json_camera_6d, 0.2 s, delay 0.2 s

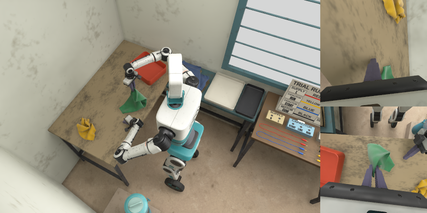R -219 -143 1964, 4 52 85, -55 73 -41, 11. L -297 129 2017, -53 0 85, -58 -73 -36, 0. Base. Camera 2596, -4 -52 -85
{"right": {"position": [-0.219, -0.143, 1.964], "rotation": [0.834, 0.453, -0.314, -0.550, 0.726, -0.413], "gripper": 0.011}, "left": {"position": [-0.297, 0.129, 2.017], "rotation": [-0.617, 0.685, -0.386, -0.583, -0.728, -0.360], "gripper": 0.000}, "base": [0.000, 0.000, 0.000]}

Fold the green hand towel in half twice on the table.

{"right": {"position": [-0.219, -0.143, 1.964], "rotation": [0.835, 0.453, -0.314, -0.550, 0.726, -0.414], "gripper": 0.005}, "left": {"position": [-0.297, 0.129, 2.017], "rotation": [-0.617, 0.685, -0.386, -0.583, -0.728, -0.360], "gripper": 0.000}, "base": [0.000, 0.000, -0.001]}
